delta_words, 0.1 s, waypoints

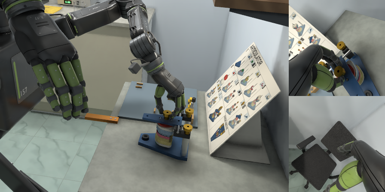R -128 266 457, 0 100 0, 73 0 -68, 96, tips 15 -12 123, 21 106 124, 4 106 125, -13 107 122, -28 104 102. L 109 515 810, 0 100 1, -93 0 38, 21, tips 15 -28 124, 24 -65 125, 6 -64 125, -10 -41 56, -22 -42 51. Base. Camera 645, 3 49 87, 100 -7 0

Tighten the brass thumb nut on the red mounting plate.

R right 0 tipaway 0 L right 1 down 1 cw 46 close 14t501486497i499505499m500506498r500498499l501501500 B500500500
